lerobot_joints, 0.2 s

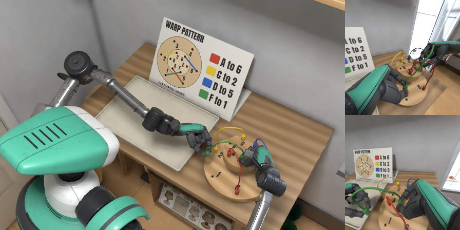R joints 64 77 -34 100 -67 64 -157, 543 -279 199, -11 66 -74, 99 14 -2, 2, tips 16 34 124, 16 58 125, 7 45 63, -10 43 56, -22 42 51. L joints 122 23 -99 112 59 -47 119, 483 -166 177, -5 -67 -74, -100 8 0, 2, tips 15 -35 124, 16 -59 125, 7 -45 62, -10 -43 56, -22 -42 51. Torso joints 159. Base. Camera -52 -639 1356, 38 45 -80, 72 -69 -5
{"right_j1.pos": 64.3, "right_j2.pos": 77.0, "right_j3.pos": -33.8, "right_j4.pos": 100.1, "right_j5.pos": -67.0, "right_j6.pos": 63.6, "right_j7.pos": -157.0, "right_grip.pos": 2, "right_thumb_x.pos": 15.8, "right_thumb_y.pos": 34.1, "right_thumb_z.pos": 124.2, "right_index_x.pos": 15.8, "right_index_y.pos": 57.8, "right_index_z.pos": 125.2, "right_middle_x.pos": 6.9, "right_middle_y.pos": 45.0, "right_middle_z.pos": 62.8, "right_ring_x.pos": -10.5, "right_ring_y.pos": 42.8, "right_ring_z.pos": 56.1, "right_little_x.pos": -21.9, "right_little_y.pos": 41.9, "right_little_z.pos": 50.9, "left_j1.pos": 121.9, "left_j2.pos": 22.8, "left_j3.pos": -99.0, "left_j4.pos": 112.4, "left_j5.pos": 58.5, "left_j6.pos": -46.9, "left_j7.pos": 119.2, "left_grip.pos": 2, "left_thumb_x.pos": 15.4, "left_thumb_y.pos": -35.1, "left_thumb_z.pos": 123.9, "left_index_x.pos": 15.9, "left_index_y.pos": -59.1, "left_index_z.pos": 124.7, "left_middle_x.pos": 6.7, "left_middle_y.pos": -45.1, "left_middle_z.pos": 62.2, "left_ring_x.pos": -10.5, "left_ring_y.pos": -42.7, "left_ring_z.pos": 55.7, "left_little_x.pos": -21.8, "left_little_y.pos": -41.6, "left_little_z.pos": 50.9, "t1.pos": 158.5, "forward.pos": 0.0, "left.pos": 0.0, "turn_left.pos": 0.0}

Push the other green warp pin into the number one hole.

{"right_j1.pos": 64.1, "right_j2.pos": 76.9, "right_j3.pos": -34.0, "right_j4.pos": 100.1, "right_j5.pos": -67.1, "right_j6.pos": 63.5, "right_j7.pos": -157.0, "right_grip.pos": 0, "right_thumb_x.pos": 17.1, "right_thumb_y.pos": 54.5, "right_thumb_z.pos": 116.7, "right_index_x.pos": 18.8, "right_index_y.pos": 39.1, "right_index_z.pos": 117.3, "right_middle_x.pos": 6.8, "right_middle_y.pos": 45.0, "right_middle_z.pos": 62.6, "right_ring_x.pos": -10.7, "right_ring_y.pos": 43.1, "right_ring_z.pos": 56.1, "right_little_x.pos": -21.2, "right_little_y.pos": 41.2, "right_little_z.pos": 51.0, "left_j1.pos": 119.6, "left_j2.pos": 22.9, "left_j3.pos": -99.7, "left_j4.pos": 112.7, "left_j5.pos": 55.2, "left_j6.pos": -45.9, "left_j7.pos": 120.4, "left_grip.pos": 0, "left_thumb_x.pos": 16.1, "left_thumb_y.pos": -45.6, "left_thumb_z.pos": 120.8, "left_index_x.pos": 17.6, "left_index_y.pos": -48.9, "left_index_z.pos": 121.1, "left_middle_x.pos": 6.6, "left_middle_y.pos": -44.4, "left_middle_z.pos": 62.9, "left_ring_x.pos": -10.7, "left_ring_y.pos": -43.0, "left_ring_z.pos": 55.3, "left_little_x.pos": -21.1, "left_little_y.pos": -40.7, "left_little_z.pos": 51.7, "t1.pos": 158.4, "forward.pos": -0.1, "left.pos": 0.0, "turn_left.pos": 0.0}
